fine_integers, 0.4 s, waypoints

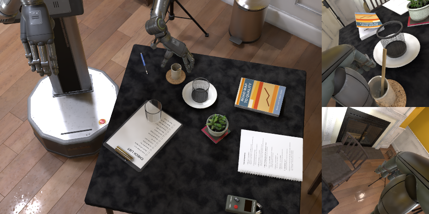R 703 102 1546, 0 0 -100, 100 0 0, 114, tips 18 -13 147, 25 124 148, 5 125 149, -15 125 145, -33 123 122. L 278 582 828, 16 -6 -98, -38 -93 0, 114, tips 18 11 147, 25 -121 149, 5 -123 149, -15 -123 145, -33 -121 123. Camera 1628 283 2614, -53 9 -84, 17 99 -1
70255,10169,154607,-22216,-22212,44,11420,1774,-1265,14698,2510,12407,14843,469,12464,14914,-1493,12508,14473,-3344,12295,12239,27774,58166,82806,30422,-5962,2677,11420,1768,1107,14743,2532,-12126,14937,497,-12299,14935,-1495,-12296,14501,-3290,-12120,12335

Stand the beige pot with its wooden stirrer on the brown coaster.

70254,10166,154621,-22218,-22214,23,11420,1774,-1264,14699,2510,12407,14843,469,12464,14914,-1494,12507,14473,-3344,12294,12240,27020,58507,87658,30411,-5968,2661,11420,1770,1326,14737,2529,-12447,14869,521,-12507,14928,-1491,-12483,14420,-3303,-12344,12184
